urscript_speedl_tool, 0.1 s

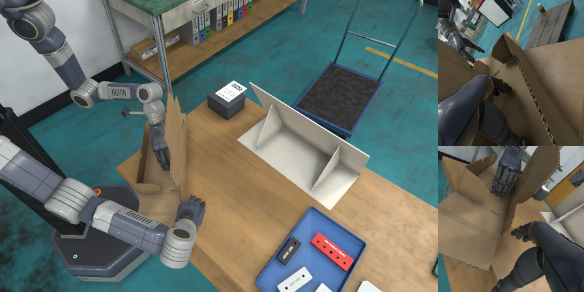R -98 825 347, 1 99 13, 9 -13 99, 96, tips 15 -12 123, 21 105 125, 4 106 126, -13 106 121, -28 104 102. L -200 843 612, 18 98 0, -12 3 99, 96, tips 16 12 122, 21 -100 126, 4 -106 125, -13 -107 122, -28 -104 102. Base. Camera 1708, 0 79 61, 100 0 0

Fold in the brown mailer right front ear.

speedl(in_tool([0.005, 0.005, 0.002, -0.08, 0.04, 0.00]), a=5) # right
rq_move(0) # right
set_thumb([0.000, 0.000, 0.000]) # right
set_index([0.000, 0.000, 0.000]) # right
set_middle([0.000, 0.000, 0.000]) # right
set_ring([0.000, 0.000, 0.000]) # right
set_little([0.000, 0.000, 0.000]) # right
speedl(in_tool([0.001, 0.003, -0.001, 0.00, 0.00, 0.00]), a=5) # left
rq_move(30) # left
set_thumb([0.000, 0.000, 0.000]) # left
set_index([0.000, 0.000, 0.000]) # left
set_middle([0.000, 0.000, 0.000]) # left
set_ring([0.000, 0.000, 0.000]) # left
set_little([0.000, 0.000, 0.000]) # left
set_base([0.000, 0.000, 0.00])
